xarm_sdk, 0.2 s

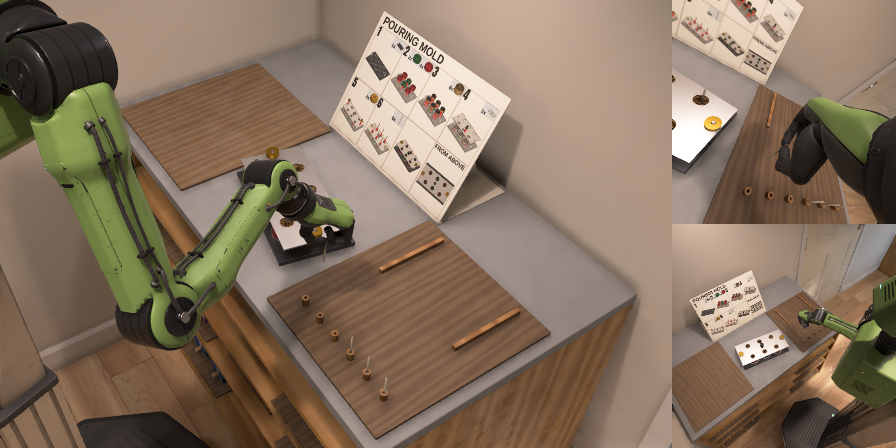R 406 -317 144, 0 0 -100, 85 -53 0, 0, tips 17 36 106, 19 52 108, 7 43 70, -10 41 62. Base. Camera -354 -900 1120, 58 43 -69, 61 -79 1
arm.set_servo_cartesian([405.6, -316.5, 143.6, -180.0, 0.0, 58.3])
arm.set_gripper_position(0)
arm.move_thumb(17.1, 36.4, 105.9)
arm.move_index(19.1, 52.0, 107.6)
arm.move_middle(6.6, 43.4, 70.4)
arm.move_ring(-9.9, 40.8, 62.2)
base.move(0.0, 0.0, 0.0)

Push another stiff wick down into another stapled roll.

arm.set_servo_cartesian([444.1, -275.1, 143.2, -180.0, -0.1, 67.0])
arm.set_gripper_position(1)
arm.move_thumb(17.4, 37.3, 105.4)
arm.move_index(19.0, 50.6, 106.9)
arm.move_middle(6.6, 43.3, 70.3)
arm.move_ring(-9.9, 40.8, 62.1)
